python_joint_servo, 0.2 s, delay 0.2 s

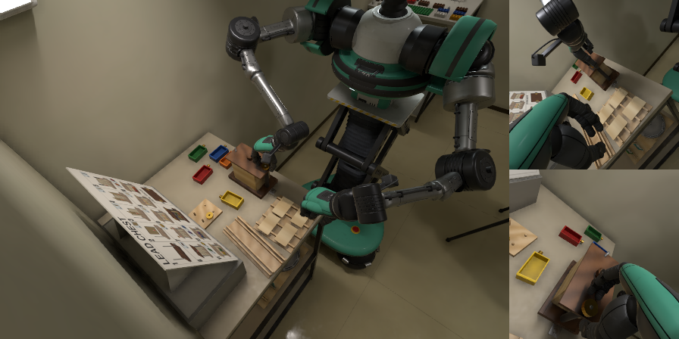R joints 103 23 -118 101 -96 100 -16, 434 -137 940, 1 0 -100, 3 -100 0, 37, tips 15 21 124, 24 73 125, 6 73 126, -10 40 66, -22 39 59. L joints 59 30 -36 78 85 -96 -69, 527 135 1019, 9 -2 -100, 21 98 0, 13, tips 15 -33 124, 24 -61 125, 7 -61 125, -10 -40 66, -21 -39 60. Torso joints 316. Base. Camera 862 297 1672, -41 -48 -78, -67 74 -9
right.servo_j([1.804, 0.403, -2.062, 1.759, -1.674, 1.746, -0.272])
right.gripper.move(0.037)
right.move_thumb(0.015, 0.021, 0.124)
right.move_index(0.024, 0.073, 0.125)
right.move_middle(0.006, 0.073, 0.126)
right.move_ring(-0.010, 0.040, 0.066)
right.move_little(-0.022, 0.039, 0.059)
left.servo_j([1.024, 0.518, -0.634, 1.357, 1.488, -1.681, -1.208])
left.gripper.move(0.013)
left.move_thumb(0.015, -0.033, 0.124)
left.move_index(0.024, -0.061, 0.125)
left.move_middle(0.007, -0.061, 0.125)
left.move_ring(-0.010, -0.040, 0.066)
left.move_little(-0.021, -0.039, 0.060)
torso.move(0.316)
base.move(0.000, 0.000, 0.000)

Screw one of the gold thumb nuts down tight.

right.servo_j([1.914, 0.511, -2.192, 2.038, -2.017, 1.517, -0.676])
right.gripper.move(0.036)
right.move_thumb(0.015, 0.020, 0.124)
right.move_ring(-0.010, 0.040, 0.065)
right.move_little(-0.021, 0.039, 0.059)
left.servo_j([1.018, 0.516, -0.637, 1.350, 1.484, -1.676, -1.216])
torso.move(0.319)
